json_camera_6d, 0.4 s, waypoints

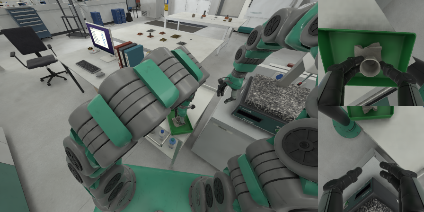R 373 -49 612, 0 66 75, -14 -74 66, 40, tips 0 -29 145, 12 28 146, -12 28 147. L 135 93 714, 0 66 75, 14 74 -66, 33, tips 0 26 146, 12 -23 147, -12 -26 147. Camera 639, 0 -66 -75
{"right": {"position": [0.373, -0.049, 0.612], "rotation": [-0.990, 0.107, -0.094, -0.142, -0.740, 0.657], "gripper": 0.040, "thumb": [0.000, -0.029, 0.145], "index": [0.012, 0.028, 0.146], "middle": [-0.012, 0.028, 0.147]}, "left": {"position": [0.135, 0.093, 0.714], "rotation": [0.990, -0.109, 0.092, 0.142, 0.741, -0.656], "gripper": 0.033, "thumb": [0.000, 0.026, 0.146], "index": [0.012, -0.023, 0.147], "middle": [-0.012, -0.026, 0.147]}}

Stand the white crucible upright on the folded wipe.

{"right": {"position": [0.373, -0.049, 0.612], "rotation": [-0.990, 0.107, -0.094, -0.142, -0.740, 0.657], "gripper": 0.040, "thumb": [0.000, -0.029, 0.145], "index": [0.012, 0.028, 0.146], "middle": [-0.012, 0.029, 0.147]}, "left": {"position": [0.134, 0.093, 0.715], "rotation": [0.990, -0.103, 0.097, 0.142, 0.746, -0.650], "gripper": 0.042, "thumb": [0.000, 0.031, 0.146], "index": [0.012, -0.029, 0.147], "middle": [-0.012, -0.031, 0.147]}}
